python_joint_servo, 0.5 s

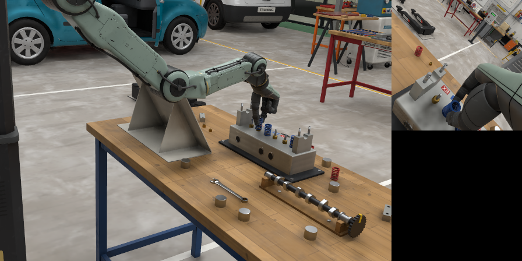R joints -11 44 58 9 -66 -15, 820 199 990, 0 0 -100, 90 43 0, 10, tips 20 34 149, 21 72 150, 8 54 76, -13 51 68. Torso joints 740. Base. Camera -132 -1195 1549, 41 84 -35, 91 -42 7
arm.servo_j([-0.199, 0.763, 1.014, 0.159, -1.152, -0.262])
arm.gripper.move(0.010)
arm.move_thumb(0.020, 0.034, 0.149)
arm.move_index(0.021, 0.072, 0.150)
arm.move_middle(0.008, 0.054, 0.076)
arm.move_ring(-0.013, 0.051, 0.068)
torso.move(0.740)
base.move(0.000, 0.000, 0.000)

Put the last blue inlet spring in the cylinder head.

arm.servo_j([-0.199, 0.761, 0.996, 0.160, -1.131, -0.265])
arm.gripper.move(0.000)
arm.move_thumb(0.022, 0.054, 0.143)
arm.move_index(0.024, 0.052, 0.143)
arm.move_ring(-0.013, 0.052, 0.068)
